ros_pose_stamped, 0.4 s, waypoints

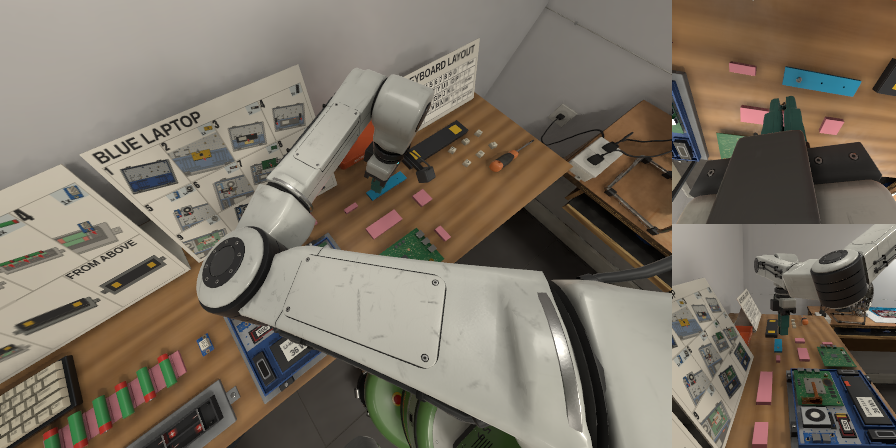R 676 -98 84, -1 0 -100, 36 -93 -1, 7. Base. Head -35 68. Camera 489 162 568, 31 -22 -93, -57 -82 0
pose: {position: {x: 0.6758, y: -0.0984, z: 0.0836}, orientation: {x: -0.983, y: -0.184, z: 0.002, w: 0.002}}
gripper: {position: 0.0072}
base: {forward: 0.0000, left: 0.0000, turn_left: 0.000}
head: {pan: -0.610, tilt: 1.185}

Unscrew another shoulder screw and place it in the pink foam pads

pose: {position: {x: 0.6899, y: -0.1560, z: 0.0683}, orientation: {x: -1.000, y: -0.005, z: 0.000, w: -0.001}}
gripper: {position: 0.0003}
base: {forward: 0.0002, left: 0.0000, turn_left: 0.000}
